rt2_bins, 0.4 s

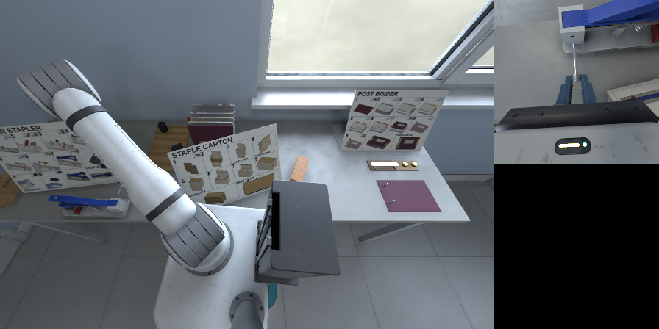R 504 -242 64, -3 50 -87, 100 6 1, 14. Base. Head -85 58. Camera -70 81 793, 5 -53 -85, -100 -9 0

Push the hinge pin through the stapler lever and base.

0 129 132 122 128 128 128 255 128 128 128 128 128
